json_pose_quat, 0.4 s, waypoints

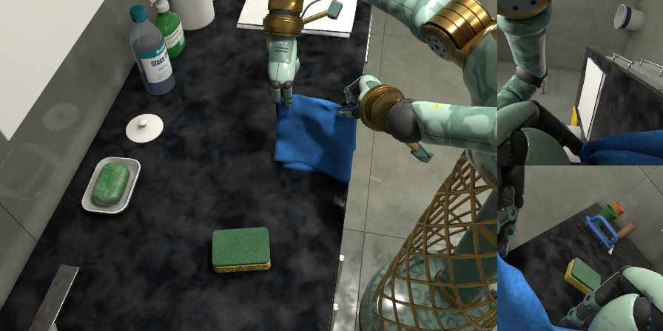R 330 -297 144, 1 0 -100, 72 70 0, 0, tips 14 28 105, 19 40 105, 5 38 53. L 260 -227 143, 26 -52 -81, 70 68 -21, 0, tips 11 -34 104, 13 -49 106, 6 -38 53. Camera 641 166 724, -26 -53 -81, -85 53 -7
{"right": {"position": [0.330, -0.297, 0.144], "rotation": [0.003, 0.389, 0.921, 0.000], "gripper": 0.000, "thumb": [0.014, 0.028, 0.105], "index": [0.019, 0.040, 0.105], "middle": [0.005, 0.038, 0.053]}, "left": {"position": [0.260, -0.227, 0.143], "rotation": [0.226, 0.342, 0.888, -0.207], "gripper": 0.000, "thumb": [0.011, -0.034, 0.104], "index": [0.013, -0.049, 0.106], "middle": [0.006, -0.038, 0.053]}}

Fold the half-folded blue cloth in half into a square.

{"right": {"position": [0.329, -0.298, 0.153], "rotation": [0.003, 0.390, 0.921, -0.001], "thumb": [0.013, 0.040, 0.101], "index": [0.016, 0.031, 0.101]}, "left": {"position": [0.259, -0.229, 0.151], "rotation": [0.224, 0.342, 0.888, -0.212], "gripper": 0.001, "thumb": [0.014, -0.044, 0.101], "index": [0.015, -0.039, 0.102], "middle": [0.006, -0.037, 0.053]}}
